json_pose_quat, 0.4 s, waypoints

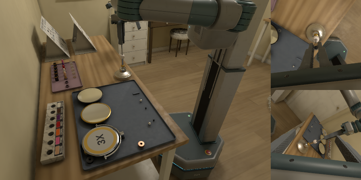R 435 -334 307, -10 94 -33, 61 32 72, 128. L 533 -109 244, 0 0 -100, -53 -85 0, 14. Base. Camera 561 920 614, -9 -81 -58, -99 11 0
{"right": {"position": [0.435, -0.334, 0.307], "rotation": [0.226, -0.239, -0.781, -0.531], "gripper": 0.128}, "left": {"position": [0.533, -0.109, 0.244], "rotation": [0.000, -0.961, 0.277, 0.000], "gripper": 0.014}, "base": [0.000, 0.000, 0.000]}

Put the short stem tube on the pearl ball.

{"right": {"position": [0.435, -0.333, 0.308], "rotation": [0.225, -0.240, -0.782, -0.529]}, "left": {"position": [0.532, -0.108, 0.215], "gripper": 0.000}}
